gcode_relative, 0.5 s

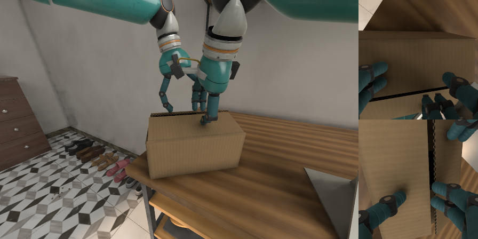R 510 -4 152, 41 12 -90, 87 25 43, 34, tips 0 -25 145, 12 26 147, -12 25 147. L 574 46 161, 1 -28 -96, 28 -92 27, 75, tips 0 42 145, 12 -49 146, -12 -52 145. Base. Head 8 24. Camera 199 13 268, 91 13 -41, 14 -99 0

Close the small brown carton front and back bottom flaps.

T1 G91 G1 X-22.3 Y-17.3 Z50.1 A-1.0 B0.2 C1.1 S57.1
T1 M100 (thumb) 0.0 -3.5 -0.5
T1 M100 (index) 0.0 1.6 -0.8
T1 M100 (middle) 0.0 3.9 -0.4
T2 G91 G1 X9.4 Y0.0 Z46.7 A-0.5 B0.4 C3.5 S70.7
T2 M100 (index) 0.0 5.2 0.0
T2 M100 (middle) 0.0 14.0 2.8
